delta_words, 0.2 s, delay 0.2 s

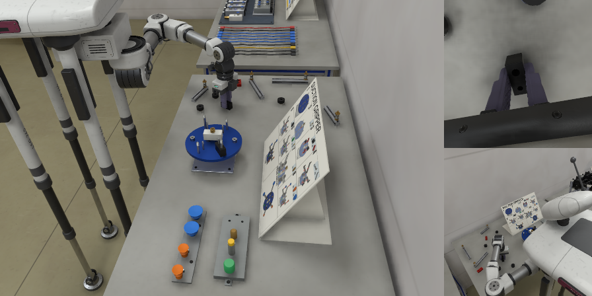R -24 800 1258, 0 100 0, 61 0 79, 20. Base. Camera 820, -3 63 77, 100 5 0

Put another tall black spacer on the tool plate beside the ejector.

R left 2 up 33 near 4 tipaway 0 close 20 B500500500
